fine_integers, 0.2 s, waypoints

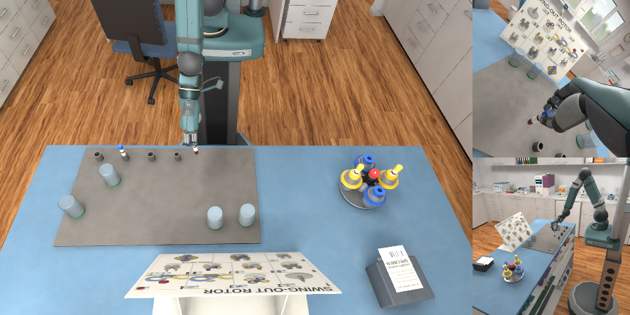R 488 -42 152, 3 -1 -100, 99 -12 4, 7, tips 16 33 124, 21 57 125, 4 54 126. Base. Camera 1039 51 862, -56 5 -83, 2 100 4
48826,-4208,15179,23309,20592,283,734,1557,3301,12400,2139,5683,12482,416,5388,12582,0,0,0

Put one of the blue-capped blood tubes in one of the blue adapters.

50334,1370,15796,22011,21983,325,0,1557,4351,12151,2039,5083,12332,413,4937,12381,0,1,1
